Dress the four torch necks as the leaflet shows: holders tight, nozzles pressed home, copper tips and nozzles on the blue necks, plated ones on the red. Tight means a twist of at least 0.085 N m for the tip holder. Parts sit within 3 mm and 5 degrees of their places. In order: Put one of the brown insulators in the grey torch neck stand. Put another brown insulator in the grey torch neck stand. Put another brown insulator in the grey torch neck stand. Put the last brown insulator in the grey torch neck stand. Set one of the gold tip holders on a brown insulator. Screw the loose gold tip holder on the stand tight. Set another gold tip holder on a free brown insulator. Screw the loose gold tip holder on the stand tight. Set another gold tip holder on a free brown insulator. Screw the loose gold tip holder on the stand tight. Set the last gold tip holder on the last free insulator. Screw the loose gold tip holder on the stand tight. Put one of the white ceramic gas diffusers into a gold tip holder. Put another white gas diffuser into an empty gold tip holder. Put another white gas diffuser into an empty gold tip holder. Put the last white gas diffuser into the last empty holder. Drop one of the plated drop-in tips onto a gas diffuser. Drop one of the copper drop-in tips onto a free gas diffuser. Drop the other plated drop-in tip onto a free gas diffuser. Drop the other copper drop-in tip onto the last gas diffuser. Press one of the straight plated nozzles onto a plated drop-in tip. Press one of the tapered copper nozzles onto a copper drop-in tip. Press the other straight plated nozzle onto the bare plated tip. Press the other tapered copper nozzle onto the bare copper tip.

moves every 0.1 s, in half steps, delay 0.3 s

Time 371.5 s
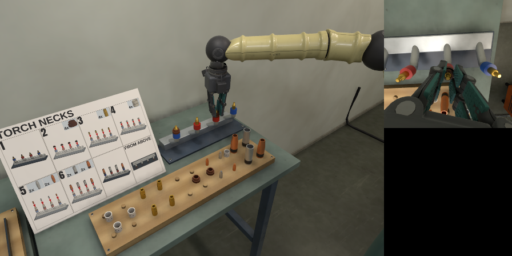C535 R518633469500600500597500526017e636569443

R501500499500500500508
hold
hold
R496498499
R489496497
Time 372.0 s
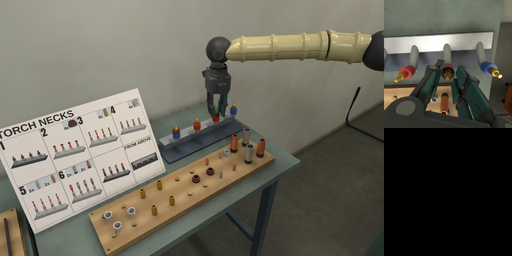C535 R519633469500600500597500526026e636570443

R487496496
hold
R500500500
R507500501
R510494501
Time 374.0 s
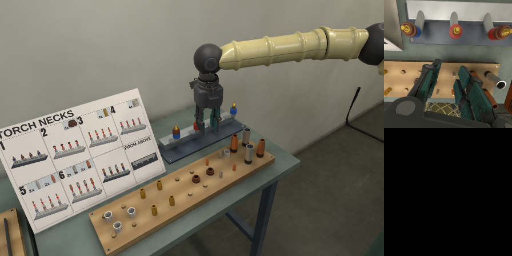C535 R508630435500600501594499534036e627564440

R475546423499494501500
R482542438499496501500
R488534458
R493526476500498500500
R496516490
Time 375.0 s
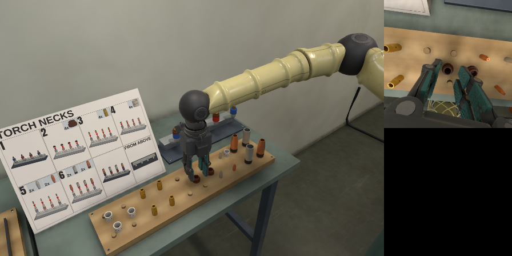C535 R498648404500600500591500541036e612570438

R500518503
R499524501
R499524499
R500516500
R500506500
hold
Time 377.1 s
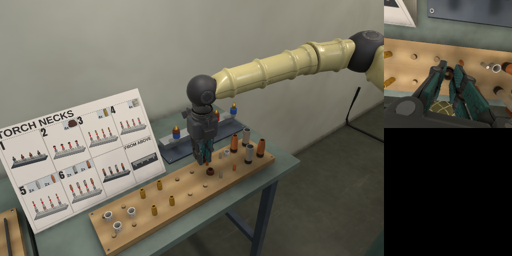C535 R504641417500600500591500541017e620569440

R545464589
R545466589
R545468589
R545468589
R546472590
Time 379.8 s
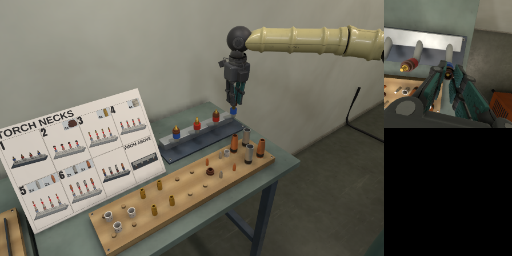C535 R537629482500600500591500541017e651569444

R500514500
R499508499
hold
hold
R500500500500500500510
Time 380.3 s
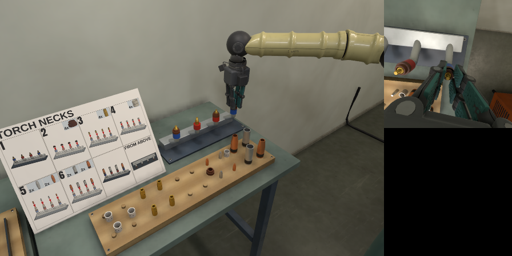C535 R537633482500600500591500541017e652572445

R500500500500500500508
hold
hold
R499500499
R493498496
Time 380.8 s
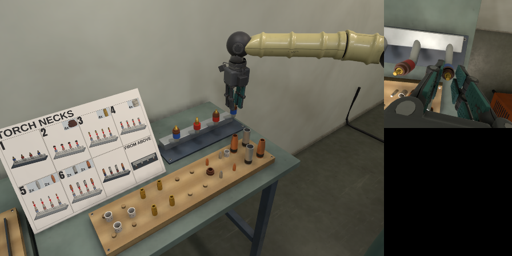C535 R537634482500600500591500541025e651572445

R489496494
R490496496
hold
R503498500
R509496503
R507488504
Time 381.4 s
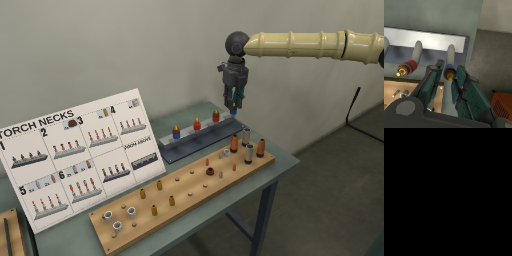C535 R536633481500600500591500541026e650572445

R504482501500500500511
R499476499
R497472494
R491468477500498500500
R484466456500496500500
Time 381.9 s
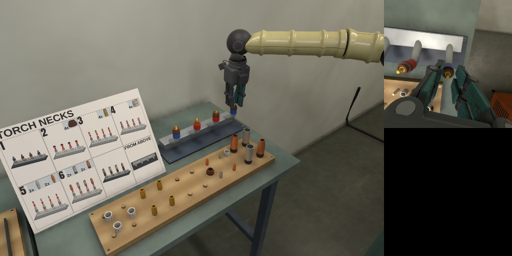C535 R537631482500600500591500541031e651571445

R472478431500494500500
R465496413500494500500
R463512406500494500500
R463518409500492500500
R463524409499492499500
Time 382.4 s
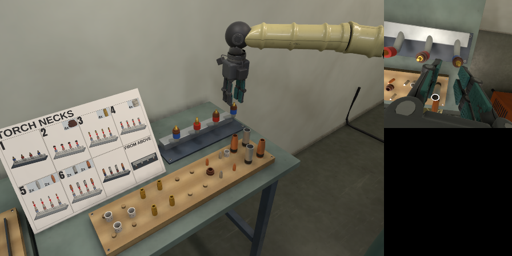C535 R534623473500600500590500543036e650566444

R463528409497492500500
R465534410499492501500
R466536411500492500500e466516500
R465538413499492499500
R465540413497492500500
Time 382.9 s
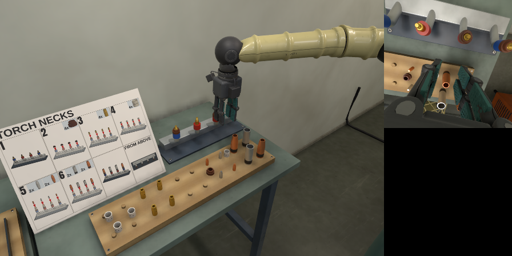C535 R524629448500600500587500550036e644565443

R466540417499492501500
R471542424500494500500
R475540437500496500500
R481536454499496501500
R490526470
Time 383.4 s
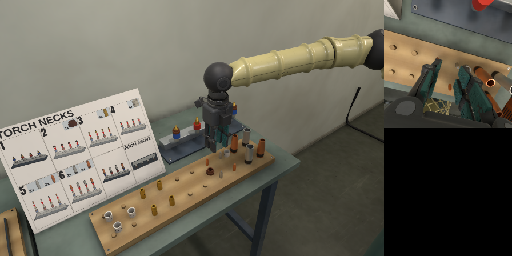C535 R514639424500600500583500556036e633569443

R497518486
hold
R499502499
hold
hold
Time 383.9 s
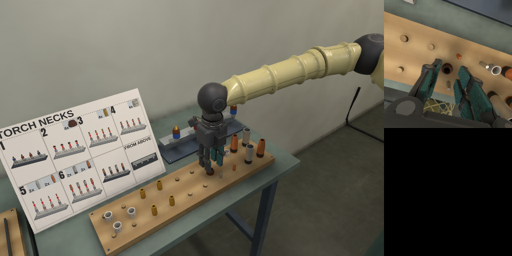C535 R510648413500600500581500558036e626572442

R500510500
R500520500
R499524499
R499522499
R500514500
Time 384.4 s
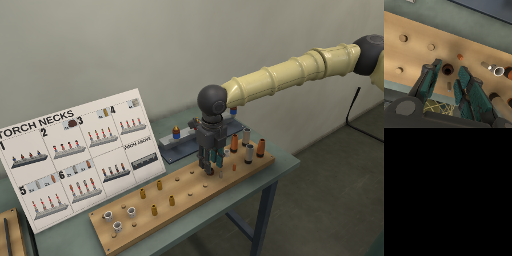C535 R510650413500600500581500558036e626573442

R500506500
hold
R500500500501500499474
hold
hold
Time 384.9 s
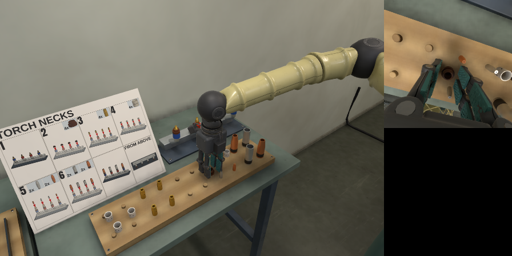C535 R510654413500600500581500558036e625575442

hold
R500498500
R500488500
R499476501
R497454506
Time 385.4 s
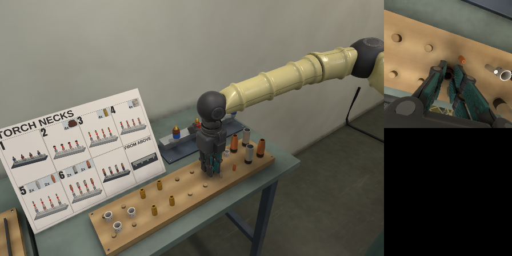C535 R510654413500600500581500558017e625575442

R496436516
R492428534
R487428554
R484436571
R483444578
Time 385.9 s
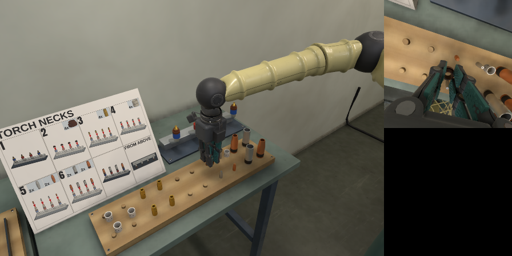C535 R509642416500600500581500558017e626570441

R481452582e491496497
R480460584
R480470584
R481476582
R484488571
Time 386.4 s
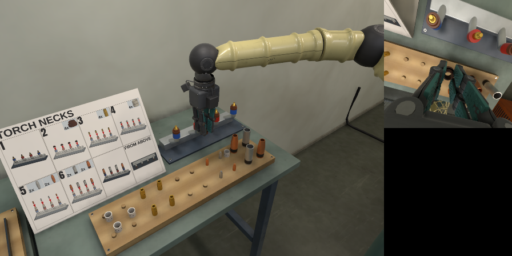C535 R505626436500600499581500558017e625565440

R488500555
R492510534
R496512516
R499508504
hold
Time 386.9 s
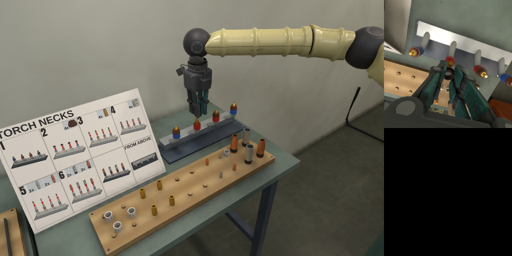C535 R501623455500600500581500558017e620566439

hold
hold
R499504501
R497510503
R497516500
R499518499
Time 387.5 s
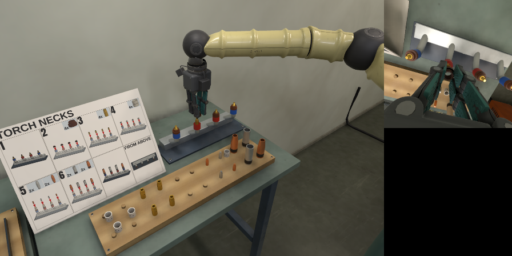C535 R500624456500600500581500558017e619567439

R500518500
R500514500
R500514500
R500512500
R500514500
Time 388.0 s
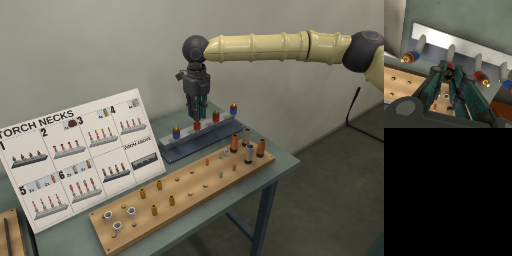C535 R500629456500600500581500558017e619569440

R500516500
R500512500
R500508500
hold
R500502500
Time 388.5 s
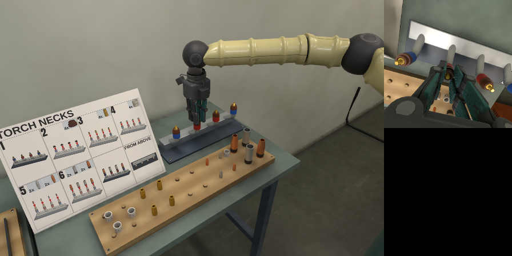C535 R500633456500600500581500558017e619571440

hold
hold
R500500500500500500510
R500500500500500500508
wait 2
R496498496
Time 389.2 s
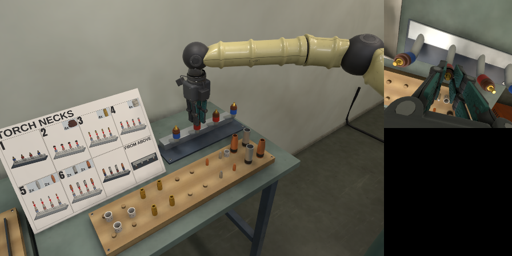C535 R500633456500600500581500558019e619571440

R491498492
R491498492
R496498496
R499498499
R506498503
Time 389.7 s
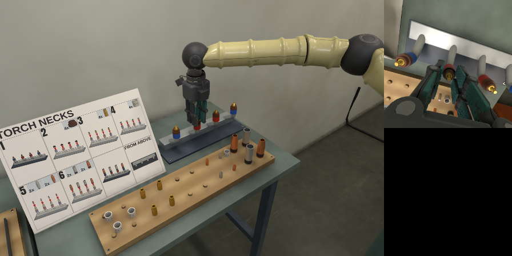C535 R499633455500600500581500558025e618571440

R507494504
R504486504
R501478501500500500511
R499472499
R494466486500504500500
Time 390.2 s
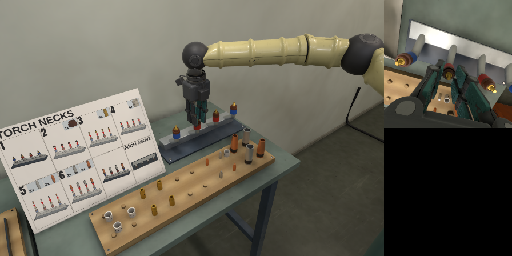C535 R500633456500600500581500558025e619571440

R484462465500508500500
R471470441500512500500
R458486420500518500500
R452504409500520500500
R451516407500522500500
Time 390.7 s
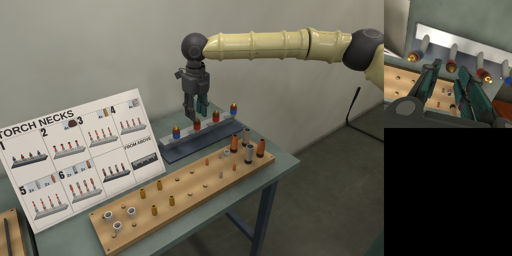C535 R498625453500600500583500556036e618567439

R454524410500524500500
R454530410500524500500
R455534412499524501494
R455536412497524500500
R456540413497522500500
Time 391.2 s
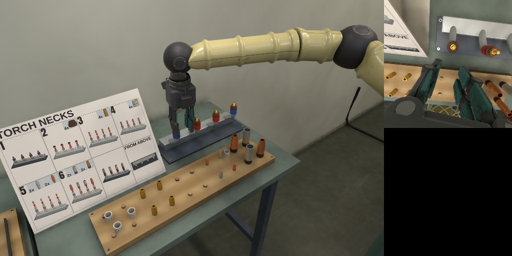C535 R486626429500600501592500539036e606563434

R458542417500520500500
R464542428501518501500
R472540442500514500500
R480532461499508501500
R487524479499504501500
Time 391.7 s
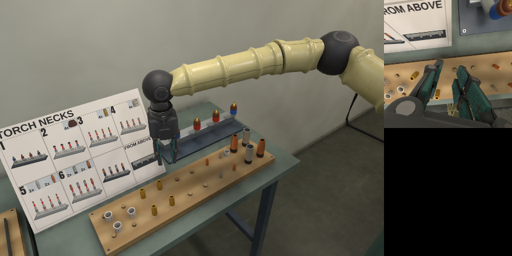C535 R474636406500600500598500518030e592565427

R497514492
R500506497
hold
hold
R501510499
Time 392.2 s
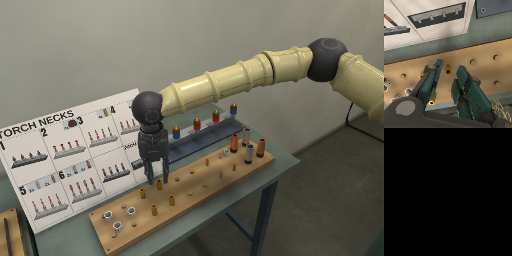C535 R469644396500600500599500511030e585569424

R503524500
R501534501
R500536500
R501528499
R501518499
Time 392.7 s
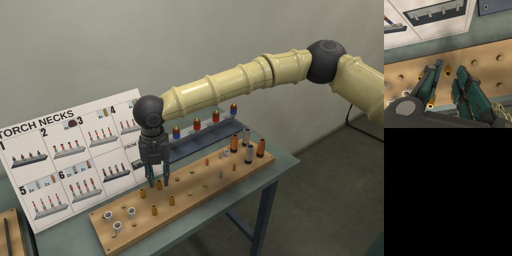C535 R470648396500600500599500511030e585570424

R500510500
hold
hold
R500500500500500500470
hold
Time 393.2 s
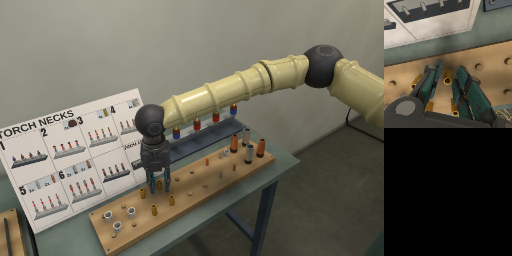C535 R470654396500600500599500511030e584573425

hold
hold
R501498499
R501488499
R501474501
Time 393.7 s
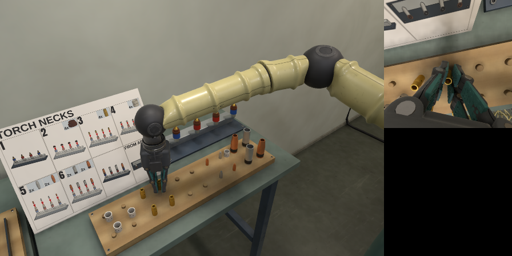C535 R470654396500600500599500511011e584573425

R507458513500496500500
R519448527500490500500
R533446549500484500500
R546452567500478500500
R552456579500474500500
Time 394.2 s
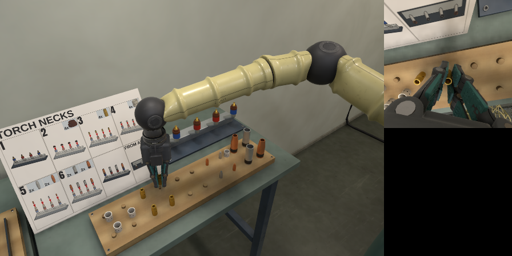C535 R471647398500600500599500513010e586571425

R555460581500472500500
R555464581501470499500
R555468581501468499500
R555470581500468500500
R556472583500468500500
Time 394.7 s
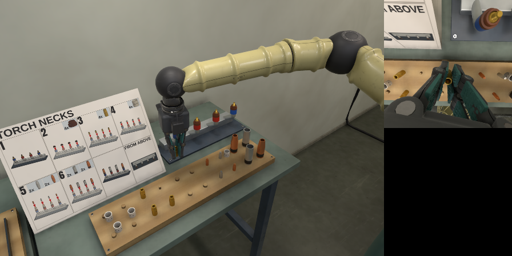C535 R484635417499600500594501535010e601567432

R556474583501468499500
R556476583501468499500
R555478584501468499500
R556480586500470500500
R556484583500474500500
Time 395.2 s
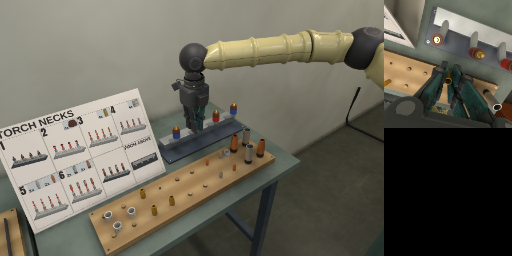C535 R499628440499600500579501562010e618566439

R553486580501476499500
R545492566501480499500
R536500552501486499500
R523506534501492499500
R512508520500496500500
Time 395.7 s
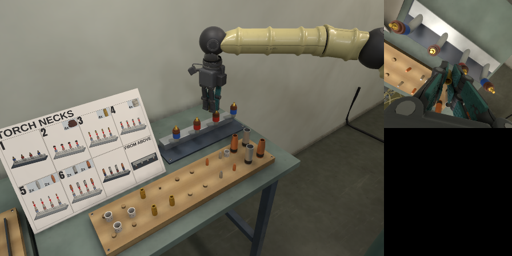C535 R514623462500600500560500580010e632567442

R504506507
hold
hold
hold
R499500499
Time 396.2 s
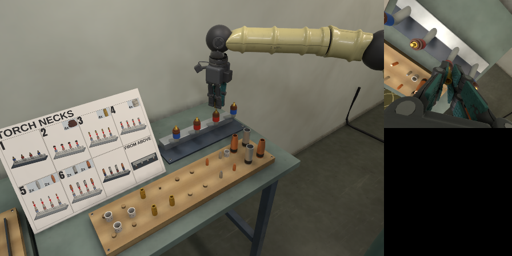C535 R519625469500600500556500583010e636569443

hold
R499500499
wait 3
R499504499
R500508497
R500510497
R500508500
R500508500
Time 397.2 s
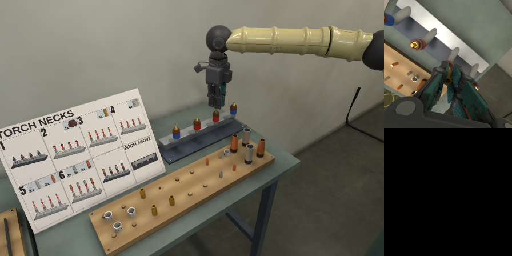C535 R518625469500600500556500583010e636569443

R500510500
R499510499
R499508499
R499506499
hold
